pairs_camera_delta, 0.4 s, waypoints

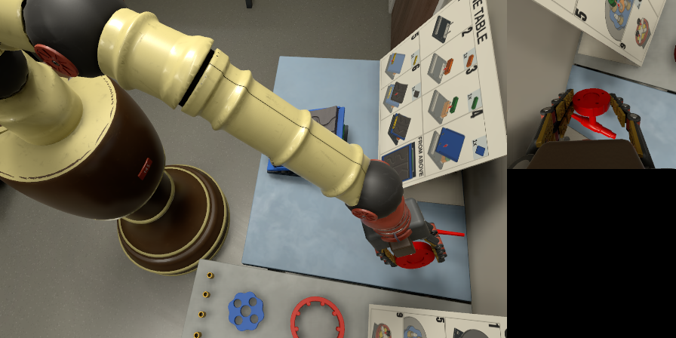R 315 168 651, 54 50 68, -84 37 40, 71. Camera 793, -13 -40 -91

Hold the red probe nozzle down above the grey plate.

position x=-103 y=-73 z=-36 rotation rx=-1.0 ry=+23.2 rz=-17.1 grip=-16
